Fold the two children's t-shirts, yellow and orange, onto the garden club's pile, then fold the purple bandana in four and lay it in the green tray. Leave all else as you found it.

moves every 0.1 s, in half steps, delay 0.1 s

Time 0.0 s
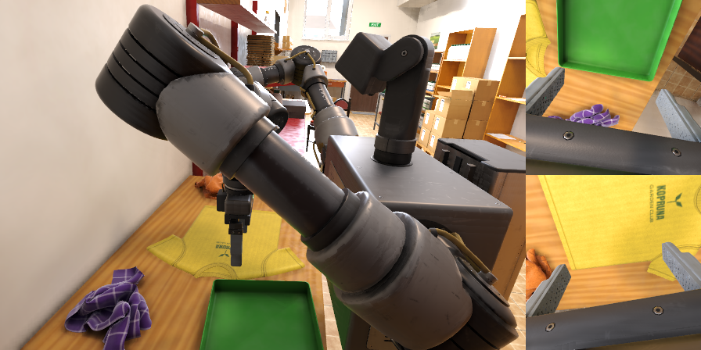C522 R478597506500600500495500400110e536510519 L493598390500600500495500400110e476509333

hold
B500500502
B499500507
B498500514
B497500522
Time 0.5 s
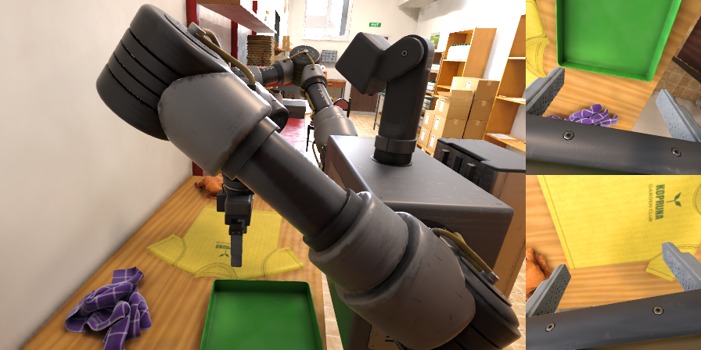C522 R476597505500600500496500400110e536510519 L493598389500600500496500400110e477509332

R499498496 B496500529
L500500498 B495500536
B494500543
B494500549
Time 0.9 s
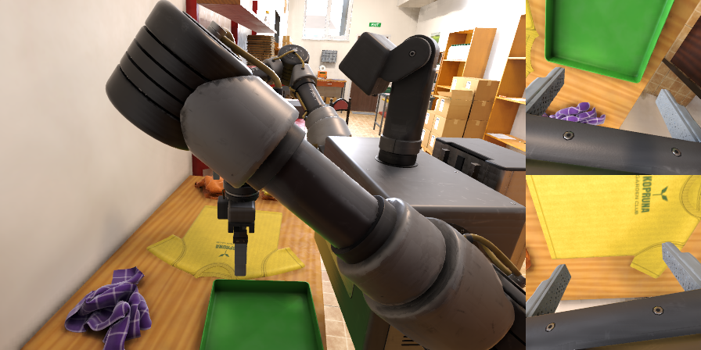C522 R467597495500600500505500400110e526510516 L494598382500600500506500400110e482509324

R500500498 L502500498 B493500554
B492500560
B491499565
R500498498 B491499569
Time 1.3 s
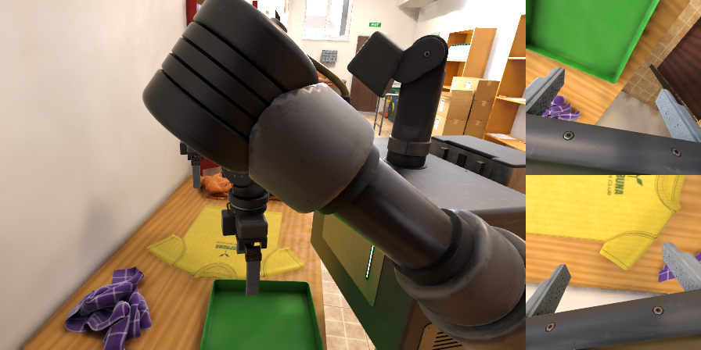C522 R452597476500600500522500402110e508510507 L498598369500600500522500402110e495509311

B490499572
L500500498 B489499577
B489499581
B489499581
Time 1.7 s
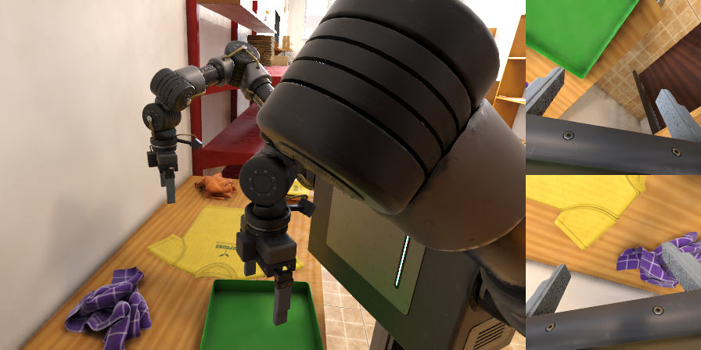C522 R438597448500600500543500410110e486510490 L506598353500600500543500410110e516509296

B489499584
B489499584
B489499584
B488499585
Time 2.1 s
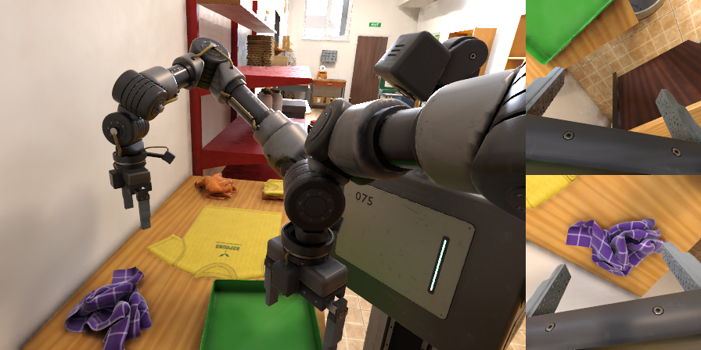C522 R430597412500600500564500423110e466510465 L520598338500600500564500423110e543509285

B488499585
B489499584
B489499582
B489499580
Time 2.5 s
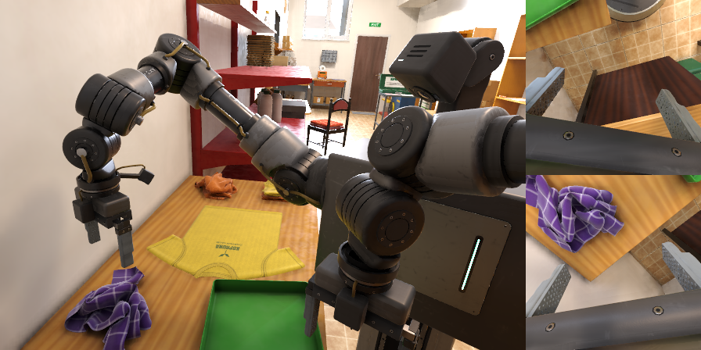C522 R431597376500600500581500442110e452510437 L536598327500600500581500442110e572509281

B490499576
B491499572
B491499567
B491499563
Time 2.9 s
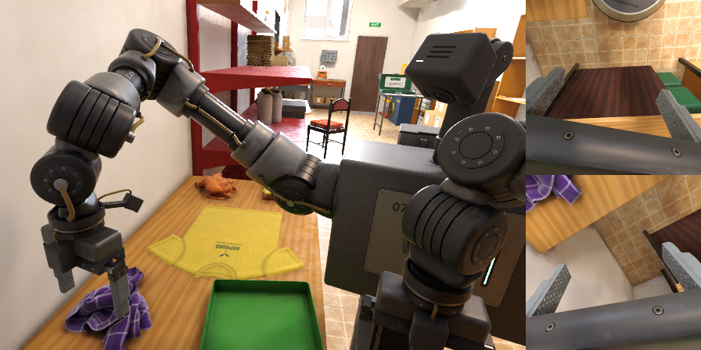C522 R439597345500600500592500461110e447510408 L553598320500600500592500461110e599509284

B492499557
L500498502 B493499552
R498500502 B494499547
B495499540
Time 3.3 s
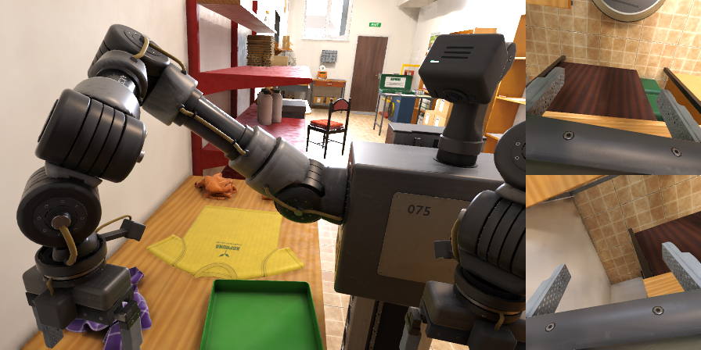C522 R450597324500600500597500477110e447510386 L567598318500600500597500477110e618509291

L498500500 B496499534
B496500527
R500500502 B497500519
B498500513
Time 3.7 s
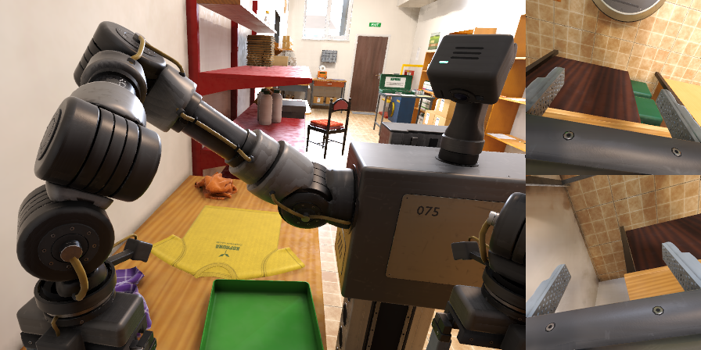C522 R457597313500600500599500486110e449510373 L574598318500600500599500487110e629509296

R498500502
B495500502
B486500500
R501498504 B475500499
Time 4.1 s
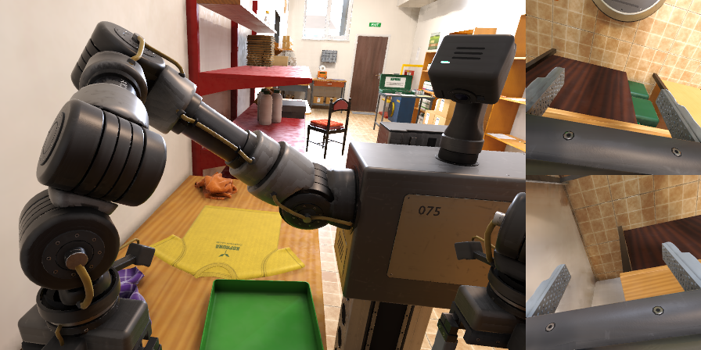C522 R459598312500600500599500488110e449510371 L575598319500600500599500488110e631509298

B465500497
B455500497
B446500497
B439500498
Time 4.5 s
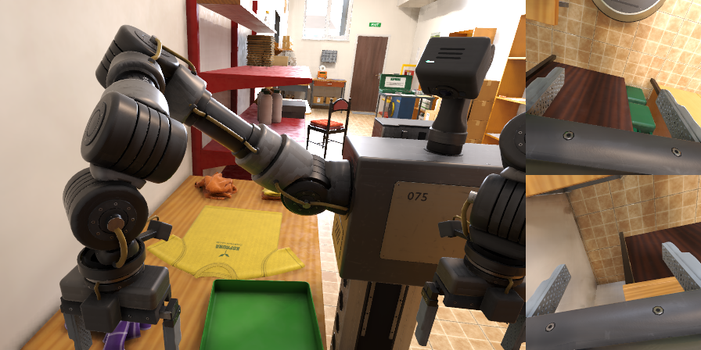C522 R461597328500600500599500488110e451510385 L577598336500600500599500488110e633509312

B437500499
B434500499
B431500499
B433500500
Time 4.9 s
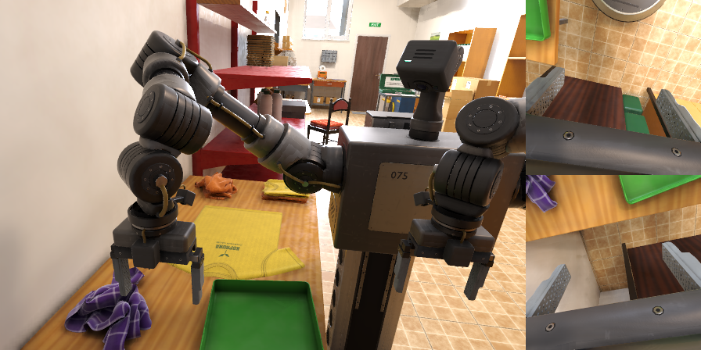C522 R464597356500600500599500488110e454510412 L580598363500600500599500488110e636509339

B436500500
B440500500
B448500500
B454500500
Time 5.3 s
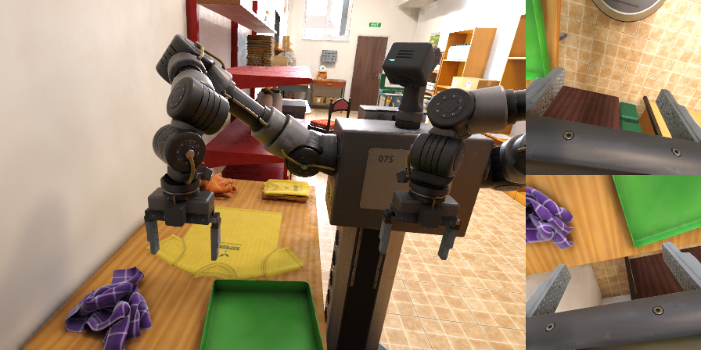C522 R467597383500600500599500488110e457510440 L584598390500600500599500488110e639509366

B464500500
B475500500
B486500500
B495500499
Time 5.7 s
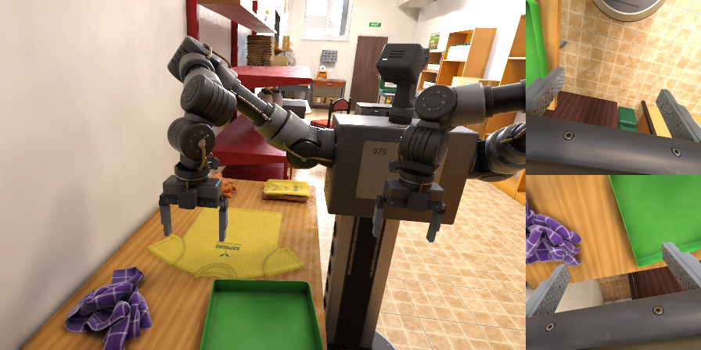C522 R468597398500600500599500488110e459510456 L585598405500600500599500488110e641509382

B500500496
B501500490
B500500482
B500500474
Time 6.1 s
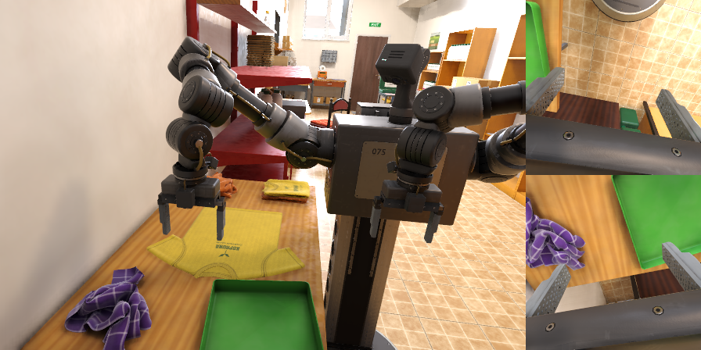C522 R466597400500600500599500486110e459510459 L583598404500600500599500486110e640509383

R499498504 L499500504 B500500466
R498500502 B500500461
B500500454
B500500449
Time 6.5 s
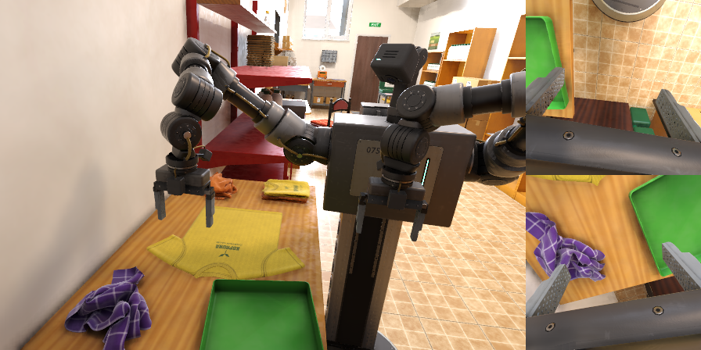C522 R459597415500600500597500475110e457510473 L575598407500600500597500475110e630509380

L500498502 B500500442
R501500504 B500500438
B500500433
B500500428
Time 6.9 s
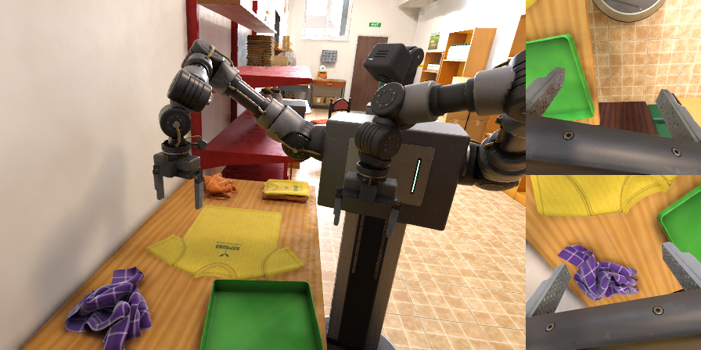C522 R449597442500600500591500459110e458510498 L563598413500600500591500459110e612509376

L500500500 B500500425
R500498502 B500500423
L500500502 B500500418
B500500416
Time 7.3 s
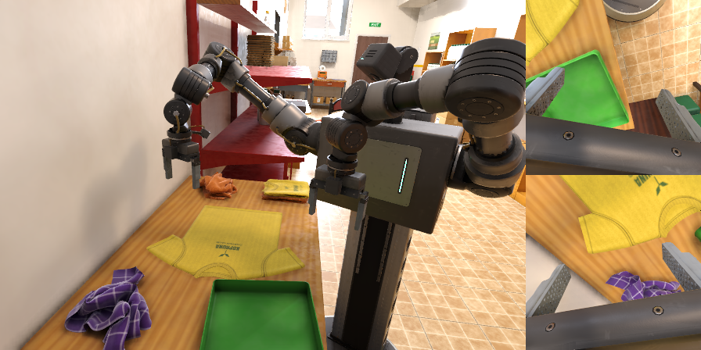C522 R444597477500600500579500439110e465511529 L548598423500600500579500439110e589509377

R500500502 B500500416
B500500414
B500500413
B499500414
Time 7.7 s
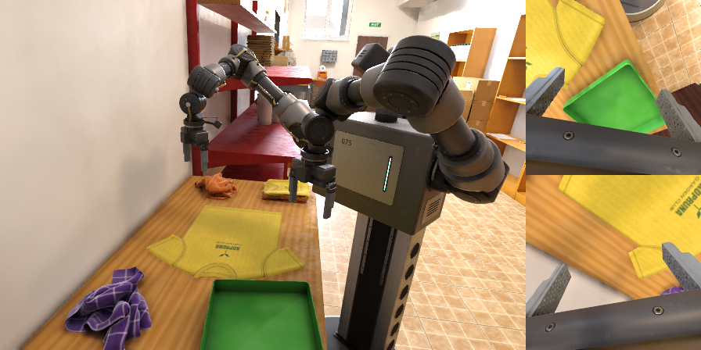C522 R448597517500600500561500421110e481511562 L535598439500600500562500421110e563509383

B499500416
B500500415
B500500418
B500500421
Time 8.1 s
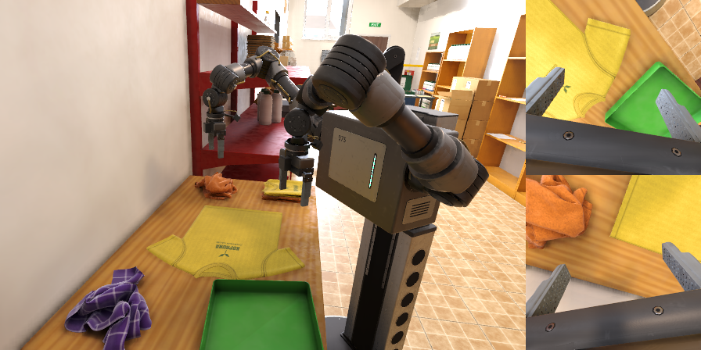C522 R462597555500600500540500408110e505511590 L527598457500600500540500408110e539509396

B500500425
B500500427
B500500431
B500500437
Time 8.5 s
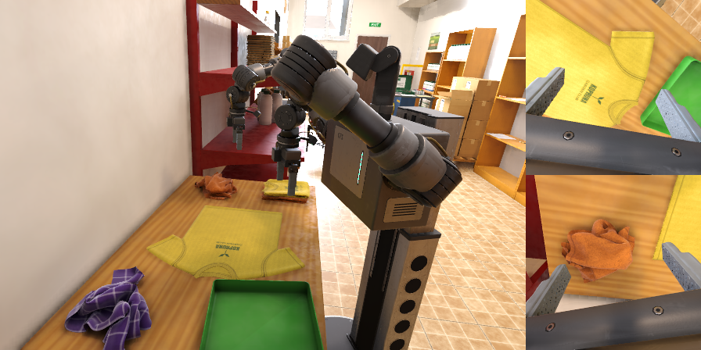C522 R482597584500600500519500402110e532511609 L523598475500600500519500402110e522509413

L500500498 B500500442
R497500496 B500500448
B500500454
B500500459
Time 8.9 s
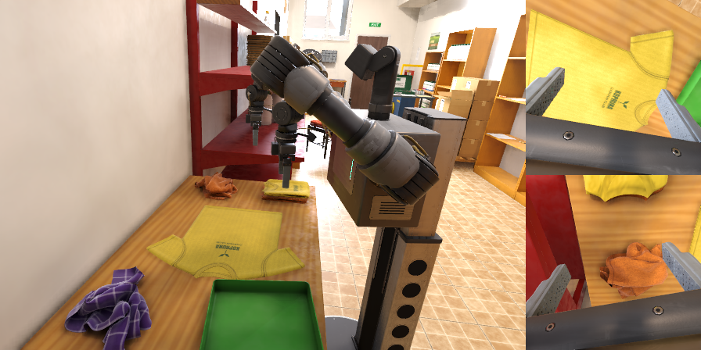C522 R500597602500600500502500400110e555511619 L523598488500600500502500400110e511509428

R500498498 L500500498 B500500465
B500500473
B499500480
B499500487
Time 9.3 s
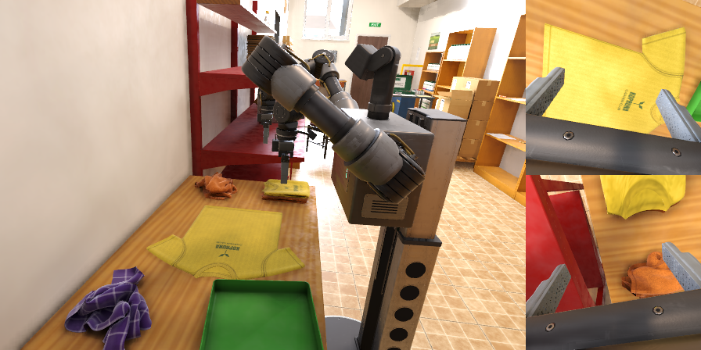C522 R512597612500600500492500400110e570510623 L524598495500600500492500400110e506509438

R497498496 L499500496 B500500493
R498500498
hold
L500500500
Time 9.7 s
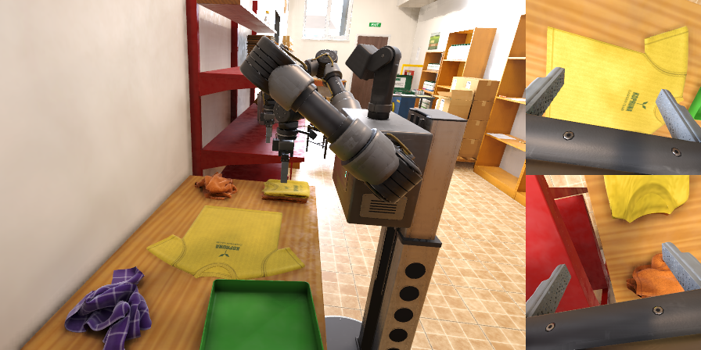C522 R514597613500600500490500400110e574510624 L524598496500600500490500400110e504509440

hold
hold
hold
hold
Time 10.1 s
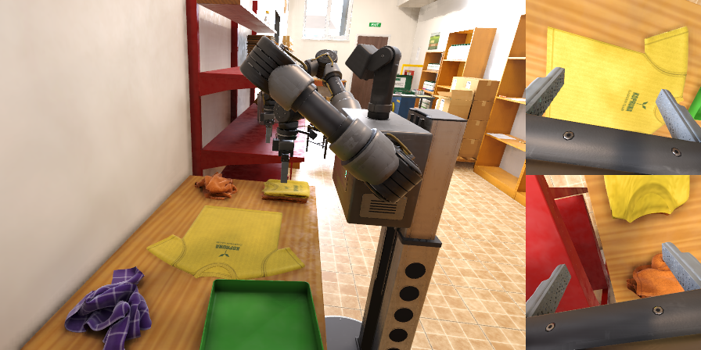C522 R514597613500600500490500400110e574510624 L524598497500600500490500400110e505509440

hold
R502500502
R505500505498502502500
R507502509496502503500
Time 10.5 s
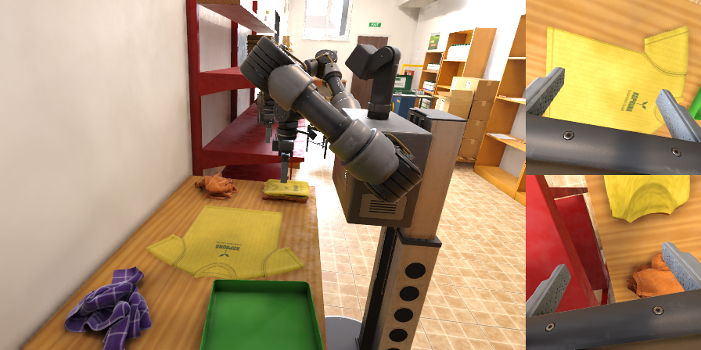C522 R514597613500600500490500400110e574510624 L524598496500600500490500400110e505509440

R512504514494502503500
R515506518495502505500e530514514
R519510522493504505500e537520519
R521514523491504507500e543526522
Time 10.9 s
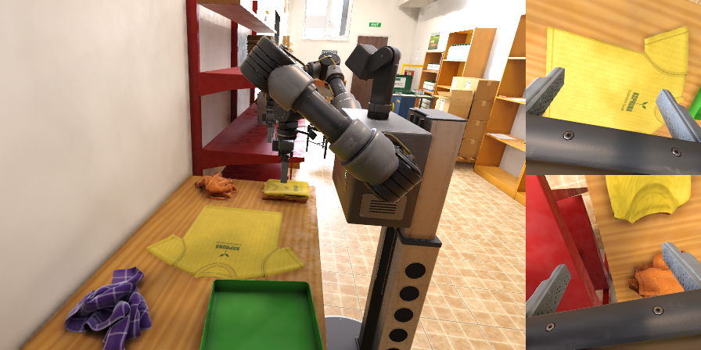C522 R517598616497600496489496401110e578513626 L524598497500600500490500400110e505509440

R523518523487504508500e548538528
R523524521485504508500e551546529
R501500504500500500500
R501500504
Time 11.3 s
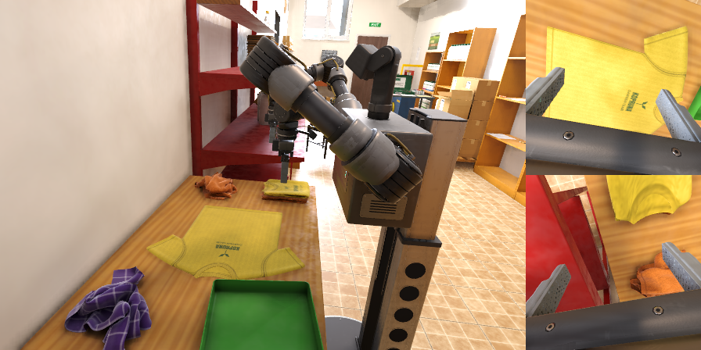C522 R519600618495600493487493401110e583516629 L524598496500600500490500400110e505509440

hold
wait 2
B500500502
B500500511
B500500527
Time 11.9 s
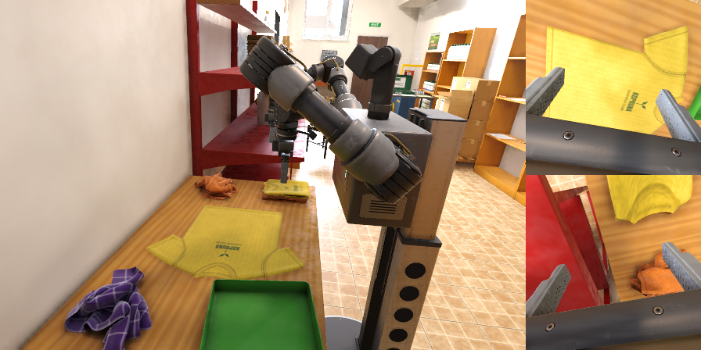C522 R519599618494600493488493401110e583516629 L524598496500600500491500400110e505509440

R496500499 B500500545
R493500495 B500500558
R493500495500500500500 L493502495 B500500499
B501500489
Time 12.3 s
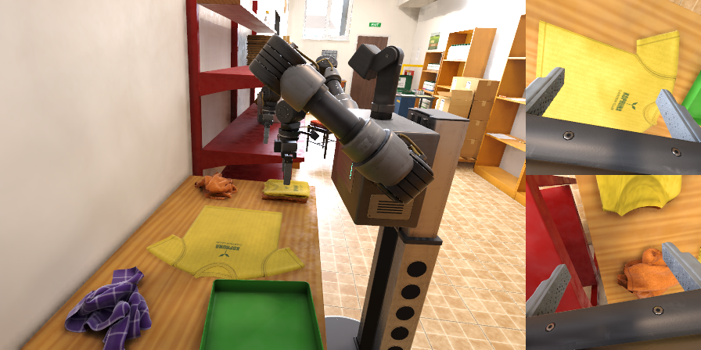C522 R511599613494600493494492400110e573516627 L525597491499600500497500400110e508509433

R494504503 B501500480
hold
R505498503500500500500
R504500499 B499500499
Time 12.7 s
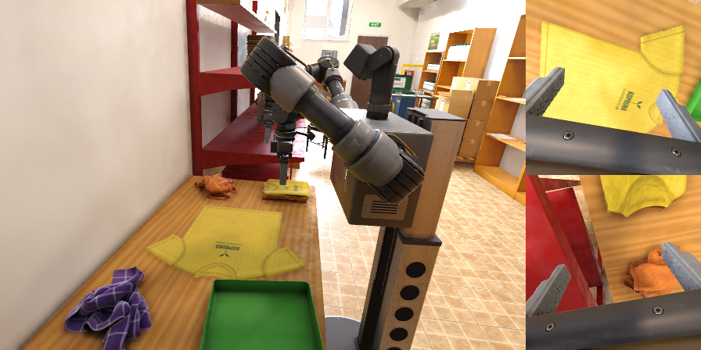C522 R513600616494600492491492401110e578517629 L523598493500600500494500400110e506509436

hold
hold
L500500500
hold
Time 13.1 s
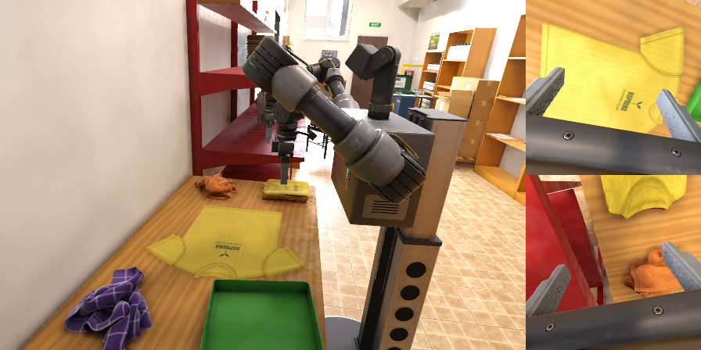C522 R514600616494600492491492401110e579517629 L523598494500600500494500400110e506509436

hold
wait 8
R502502502498502500500
R506504503496504501500
R511508505492504501500
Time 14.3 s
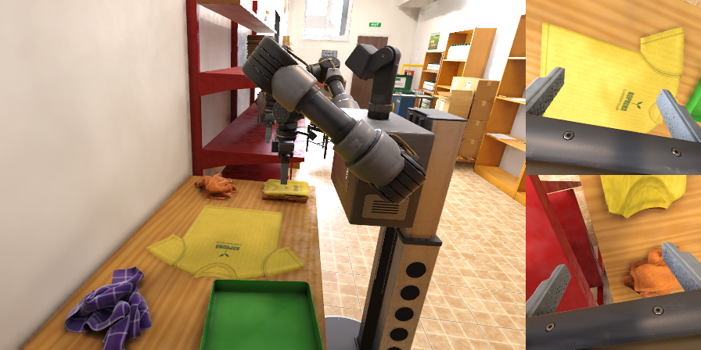C522 R514600616494599492490491401110e579517629 L523598493500600500494500400110e506509436

R516514510488506502500
R520524515484508500500e527532518
R527534522478510501500e533540522
R503506520498500500500 B500500500
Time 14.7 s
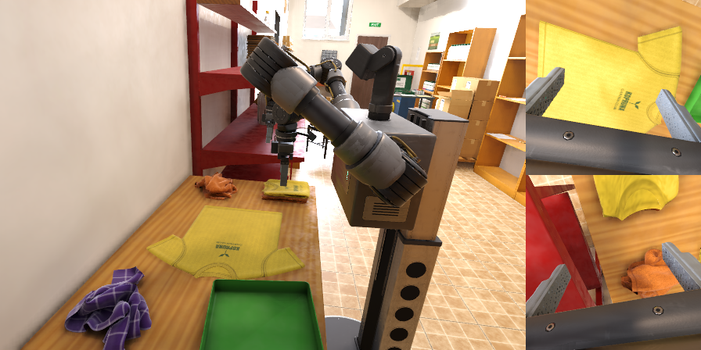C522 R515599614493599489488489401110e581520631 L523598491500600501494501400110e506509436

hold
hold
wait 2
R502508514498500500500
Re499488492
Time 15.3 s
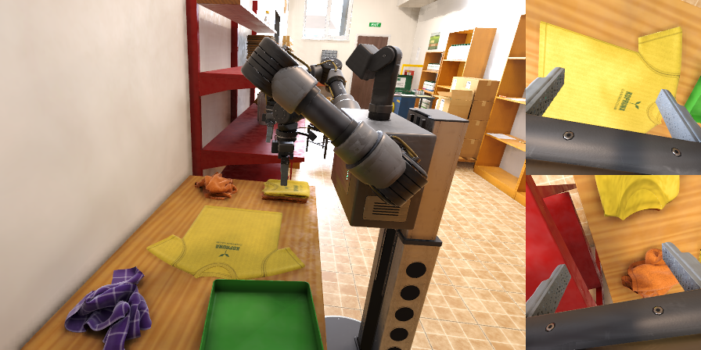C522 R515599615493599489489489401110e581519630 L523598492500600501494501400110e506509436

Re500480488
hold
hold
R498500502502500500500e496502501
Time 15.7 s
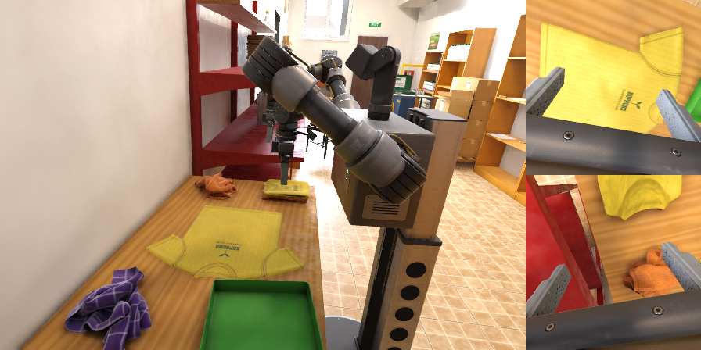C522 R515600616493599489489488401110e581517629 L523598493500600500494500400110e506509436

R493496495506498497500e483492494
R484490484511494492500e461478481
R471486468515492490500e439464468
R465486450517490490500e426462460
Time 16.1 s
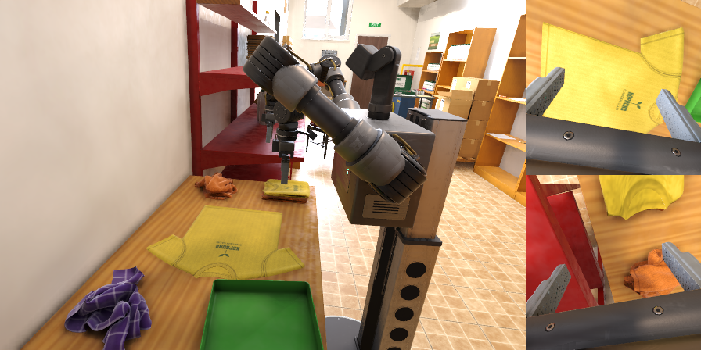C522 R514599615495600492490492401110e578515627 L524598494500600500494500400110e506509436

R468490444517488490500e423468458
R475498453513488492500e437480466
R486502472505492495500e461490479
Re485498494
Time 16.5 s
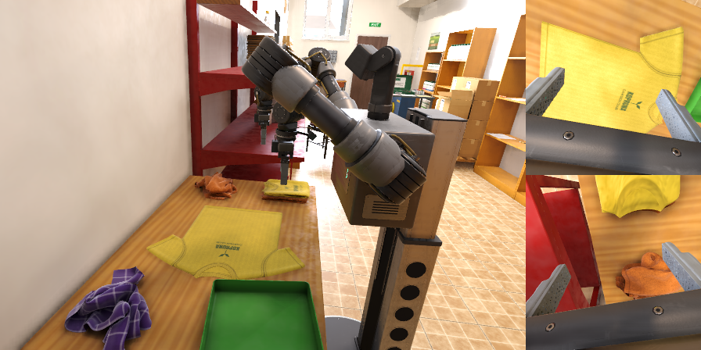C522 R508597605502600503497503400110e564508619 L523598493500600500494500400110e506509436

hold
R500498500500500500500
hold
hold
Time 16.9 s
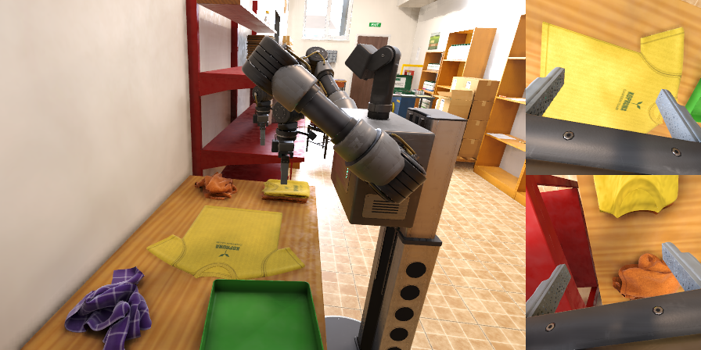C522 R507597604503600504499504400110e562508619 L523598494500600500494500400110e506509436

L500500502502498500500
L502500512504494501500
L501500524510490501500
L502498540518482501500e500500500
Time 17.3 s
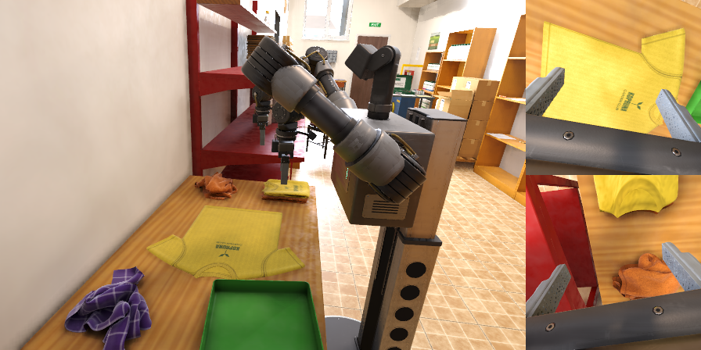C522 R507597604503600504499504400110e562508618 L523598494500600501496501400110e506510436

L504494554526474500500e502498498
L508490570532466498500e502498498
L512484583539460492500e498504498
L515474595547452487500e498504498
